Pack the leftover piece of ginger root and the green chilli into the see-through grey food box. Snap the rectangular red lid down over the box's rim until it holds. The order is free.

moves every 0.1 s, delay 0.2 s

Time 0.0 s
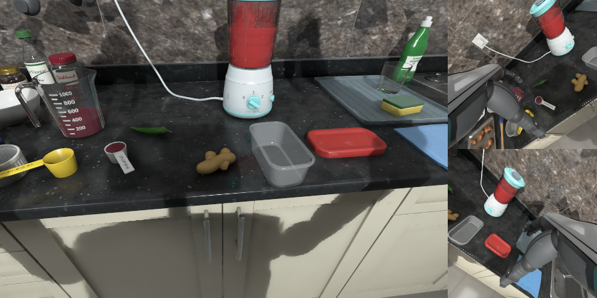C536 R572484320500600500490500599096t515488623i521606624m504606625e607494268 L461497316500600500511500401096t515512623i521394624m504394625e412496270

hold
Rt500498499i500502499
Rt500492497i500509496m500505498
Rt499485492i500517490m500513493
Rt500481487i500522484m500519487
Rt502483487i500517487m500518486
Rt502490491i500510490m500512490
Rt500495495m500506494
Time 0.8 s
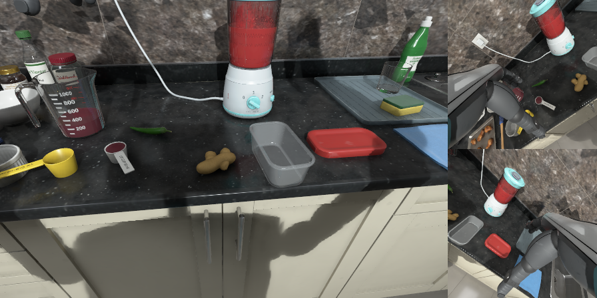C536 R572484320500600500490500599096t515473616i521620617m504618619e607494268 L461497316500600500511500401096t515512623i521394624m504394625e412496270

Rt498498498
Rt499500499i500498500m500500501 Lm500501500
R494505502500502500500t500506505i500491507m500494506 L493500503t500494501i500506501m500506500
R486513504500505500500t500512509i500487510m500488510 L483500508t500489501i500511501m500512500e488499492
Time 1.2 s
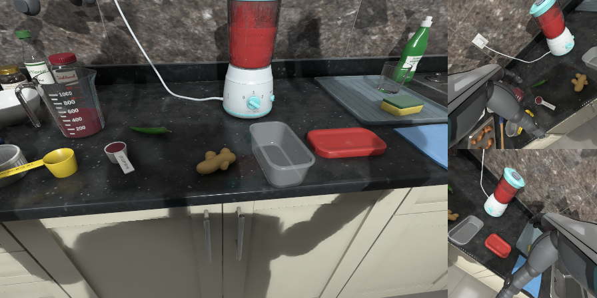C536 R572484320500600500490500599096t516464607i521630608m504630608e607494268 L461497316500600500510500401096t515512623i521394624m504394625e412496270

R476521507500508500500t500511509i500489509m500487510 L472500514t500488501i500512501m500512500e483497487
R469527509500512500500t500509506i500488508m500487508 L466500516t500487500i500512500m500512500e481496484
R465531510500514500500t500506504i500488508m500487508 L466500516i500507500m500507500e483497485
R463533510500515500500t500504502i500494504m500495503e488497509 L468499515t500490500i500506500e487499490
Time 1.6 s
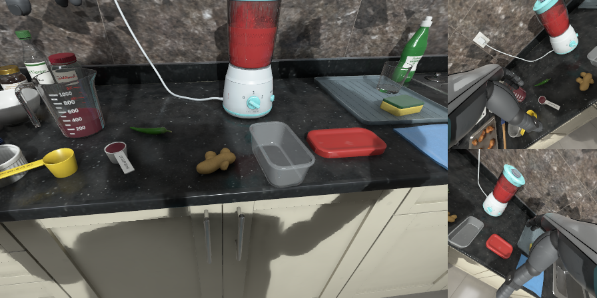C536 R565490322500600500499500600096t515474615i521617617m504618619e606496271 L452497320500600500510500401079t515500624i521406626m504406625e406495265

R461534511500515500500t500504502i500494503m500495503e484494509 L474500513t500498500i500501500m500502500
R461534511500515501500t500505503m500497502e479495512 L480500510t500496500i500502500
R462534511500515501500t500508504e475493512 L487501506t500485499i500509500m500506500
R462534511500515500500t500504501i500494502m500497500e471493513 L495500503t500499500i500502500m500503500
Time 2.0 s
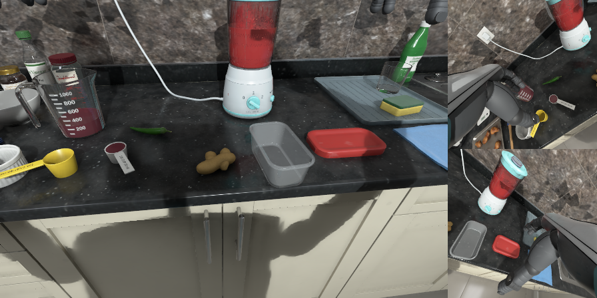C536 R549505326501600500521500598096t515481619i521608623m504609624e599494277 L440497326500600500510500401064t515492624i521413626m504412625e402496263

R462533510500515500500t500502501i500500501m500499500e467495515 L499499500t500496500i500504500m500503500
R462534511500515501500t500504501i500499500m500498500e463494513 Lt500507500i500497500
R462534512501515501500t500514504i500493502m500495501e460496512
R461533510501515500500t500501501i500501499m500501500e456497511
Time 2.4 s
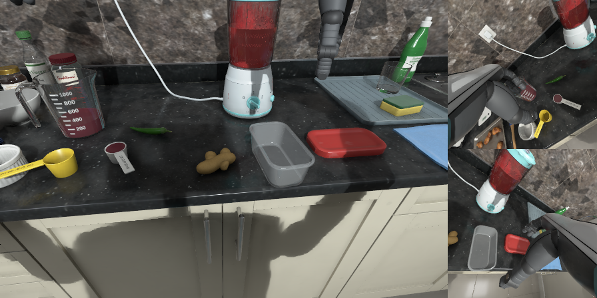C536 R532520331500600499543500590096t515486622i521605625m504606625e584491282 L437497327500600500510500401054t515486624i521418626m504415625e401496263

R461534510500515500500e452500510
R462533510500515500500 Lt500501500
R463535511501515500500
R463536511501515500500
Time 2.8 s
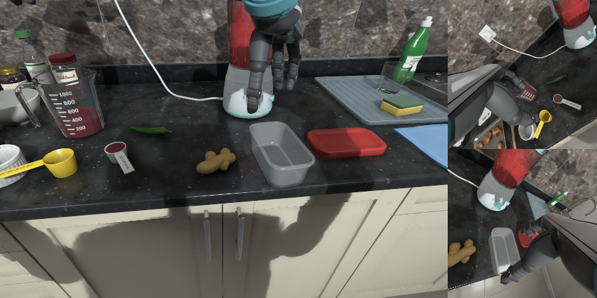C536 R518533335500600499560500580096t515490624i521600626m504605625e569491286 L437497327500600500510500401059t515490624i521416626m504416625e401496263

R468536509501514501500
R475538507501512501500e467531512
R482535505500509500500e478536513
R489529503e487530510
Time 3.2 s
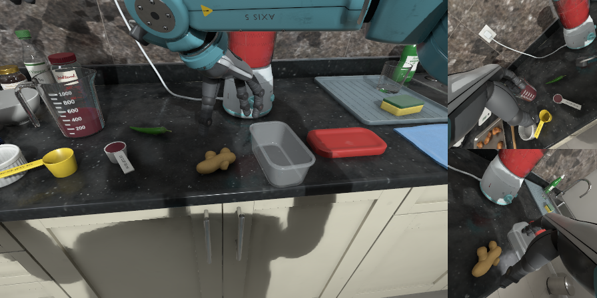C536 R502548340500600500576500565096t515487623i521601626m504606625e548499291 L437497327500600500510500401060t515490624i521416626m504416625e401495263

R494519502e496518506
hold
hold
hold
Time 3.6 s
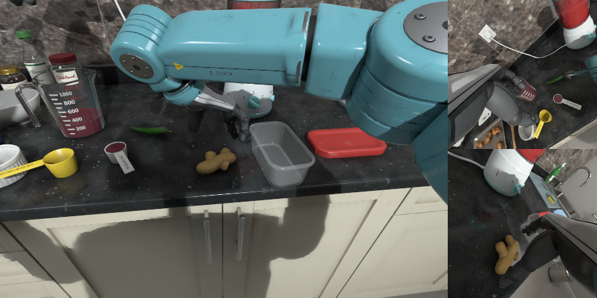C536 R497560341500600500581500558096t515487623i521601626m504606625e542511295 L437497327500600500511500401060t515490624i521416626m504416625e401496263

R500502499
R501512499e503511505
R502523499500498500500e508518508
R501525500e506518507
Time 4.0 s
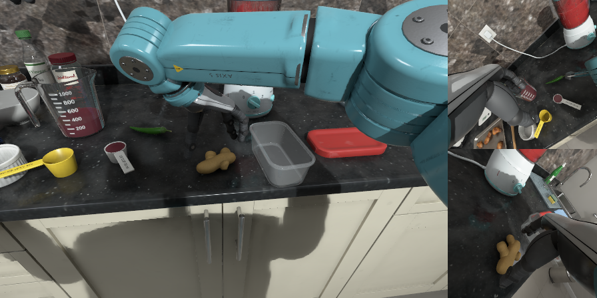C536 R497561341500600500581500558096t515487623i521601626m504606625e542513296 L437497327500600500510500401060t515490624i521416626m504416625e401495263

R500521500e502512504
R499511500
R500503500
hold
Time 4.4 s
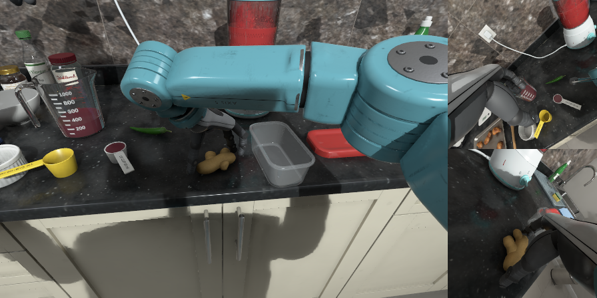C536 R497570341500600500580500560096t515487623i521601626m504606625e544518298 L437497327500600500510500401060t515490624i521416626m504416625e401496263

hold
Rt500503501i500501500m500497500
Rt500505502i500498500m500495500
Rm500495500
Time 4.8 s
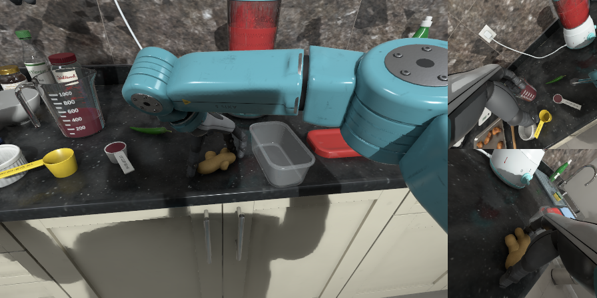C536 R497571341500600500580500560096t515487623i521601626m504606625e544519298 L437497327500600500510500401060t515490624i521416626m504416625e401496263

Rt500504501i500497500m500495500
Rt500505500i500497499m500495500
Rt500505500i500496500m500495500
Rt500504500i500496500m500495500
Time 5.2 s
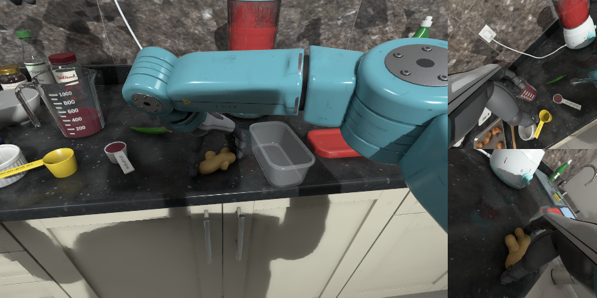C536 R497571341500600500580500560091t515493624i521598626m504600625e544519298 L437497327500600500510500401060t515490624i521416626m504416625e401496263

Rt500499500i501500500m500495500
Rt500505501i500497500m500499500
Rt500513502i500494501m500498500
Rt500520502i500490501m500497500
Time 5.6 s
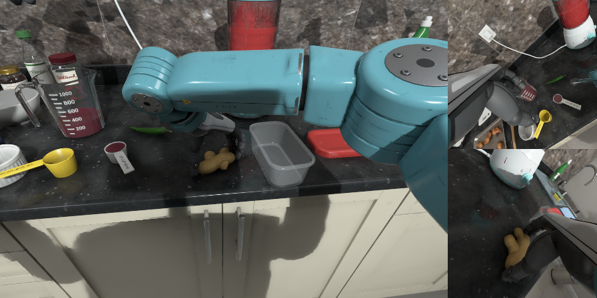C536 R497571341500600500580500560086t515495624i521596625m504596625e544519298 L437497327500600500510500401060t515490624i521416626m504416625e401496263

Ri500489501m500495500
Rm500494500
Rt501516501
hold
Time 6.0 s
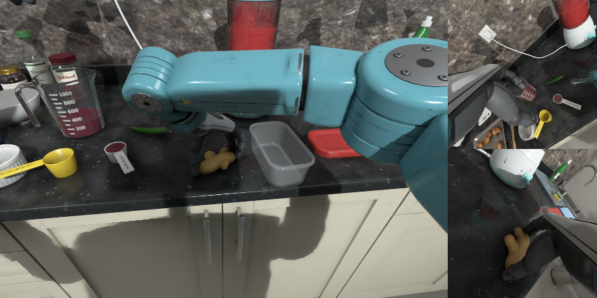C536 R497571341500600500580500560083t515498625i521595625m504597625e544519298 L437497327500600500510500401060t515490624i521416626m504416625e401496263

hold
R500494500
R500486500
R500480500
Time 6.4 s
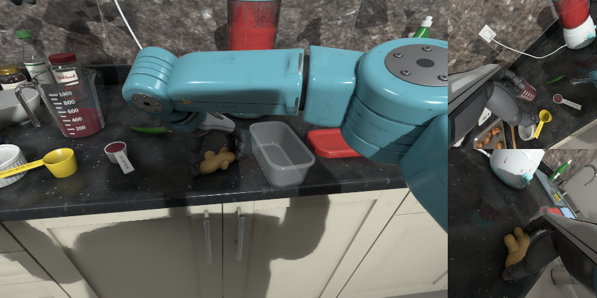C536 R497571341500600500580500560083t515497625i521595625m504596625e544519298 L437497327500600500510500401060t515490624i521416626m504416625e401496263

R500479499
R500485500
hold
hold
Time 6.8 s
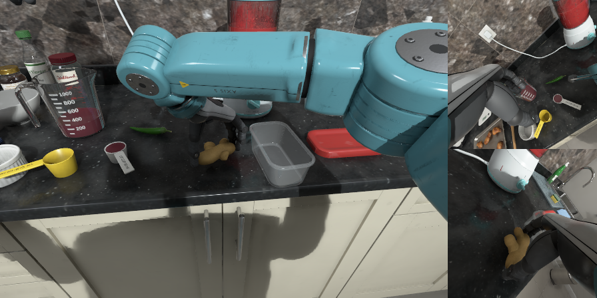C536 R497564341500600500580500560083t515497625i521595625m504596625e543515297 L437497327500600500510500401060t515490624i521416626m504416625e401496263

hold
R500488500
R501476500500498500500
R507471500500490500500e514477494 Le500500500
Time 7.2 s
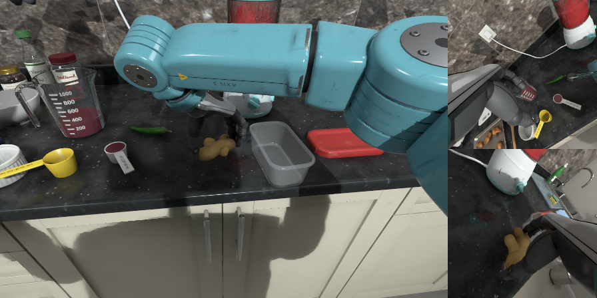C536 R497562341500600500580500560083t515497625i521595625m504596625e543514297 L437497327500600500510500401060t515490624i521416626m504416625e401496263

R514473501500481500500e529470493
R521480501500476500500e542472493
R526489501500475500500e548483496
R529495501500475500500
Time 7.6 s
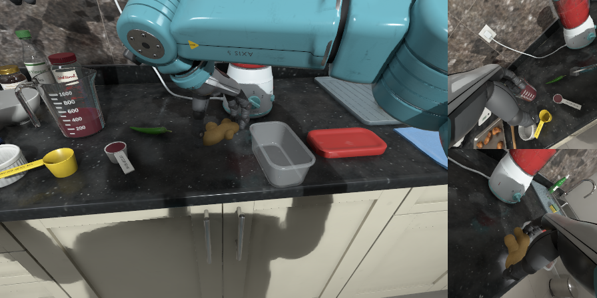C536 R500551341500600500571500571083t515497625i521595625m504596625e549505294 L437497327500600500510500401060t515490624i521416626m504416625e401496263

R530499502500475500500
R530499502500475500500
R530500501499474500500
R530502502499474500500e551517492
